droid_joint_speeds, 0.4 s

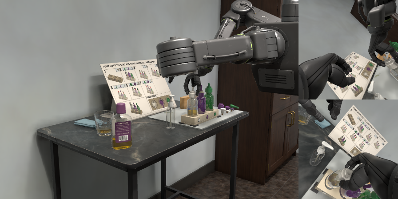R joints 119 9 -124 120 65 -67 123, 441 12 148, 0 0 -100, 100 -7 0, 35, tips 13 15 104, 20 63 105, 5 63 105, -8 36 48, -18 35 43. L joints 79 77 -93 135 8 -17 74, 474 139 223, 48 -43 -77, -57 51 -64, 14, tips 13 -26 105, 17 -53 105, 4 -53 106, -11 -53 102, -23 -55 92. Torso joints 652. Base. Camera -310 1153 397, 65 -73 -20, -75 -66 -1

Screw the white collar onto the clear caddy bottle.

[0.05, 0.40, -0.24, -0.09, 0.03, 1.39, -2.05, 0.47, 0.000, 0.000, 0.000, 0.000, 0.004, 0.000, 0.000, 0.000, 0.000, 0.000, -0.008, 0.011, 0.002, -0.003, 0.010, 0.00, 0.01, 0.00, 0.00, 0.00, 0.01, 0.00, 0.82, 0.000, 0.000, 0.000, 0.000, 0.000, 0.000, 0.000, 0.000, 0.000, 0.000, 0.000, 0.000, 0.000, 0.000, 0.000, 0.000, 0.000, 0.000, 0.000]
